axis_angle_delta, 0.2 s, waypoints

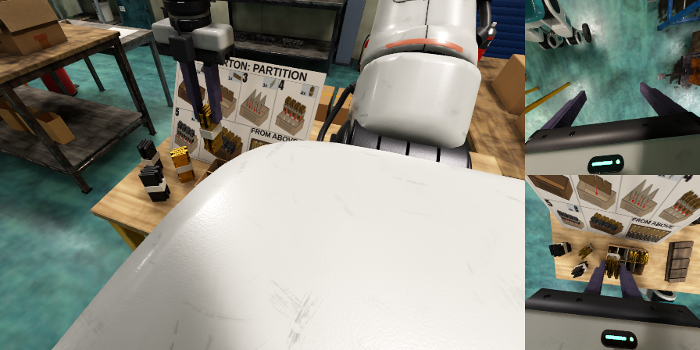R 359 -455 227, 0 0 -100, -100 3 0, 32. L 376 462 346, 0 0 -100, 0 100 0, 128. Base. Head -70 46. Camera 98 -76 503, 24 -65 -72, -94 -34 0

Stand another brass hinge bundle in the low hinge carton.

right position: 0.0 0.0 -1.2; gripper: 0.0
left position: -0.1 0.1 0.1
base: 0.0 0.0 0.0
head: 0.7 0.0
